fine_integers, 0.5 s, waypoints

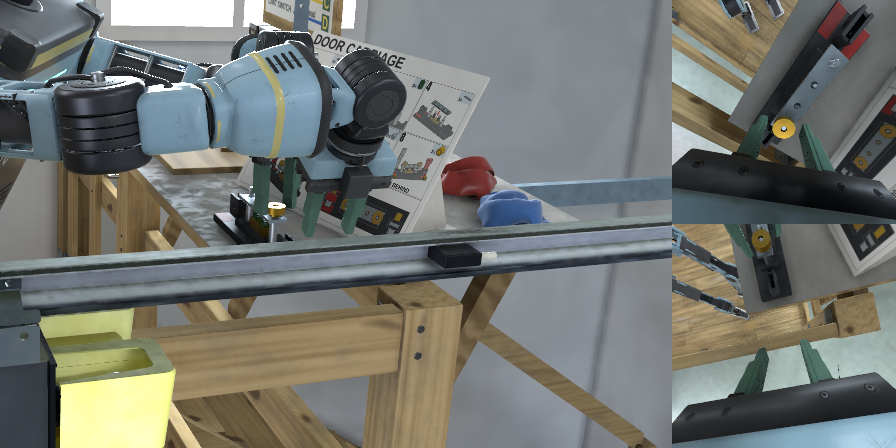R 594 -198 108, -18 33 -93, 88 48 0, 45. L 507 -41 81, 0 0 -100, 63 78 0, 45. Base. Camera 674 -1553 555, -5 95 -31, 99 8 8
59441,-19762,10813,-14249,-24073,-2807,4509,50715,-4078,8076,10390,29599,5,4502,0,0,0

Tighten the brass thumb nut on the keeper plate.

59441,-19766,10811,-14249,-24073,-2806,4509,50707,-4092,8075,10390,29599,5,3967,5,-9,-2
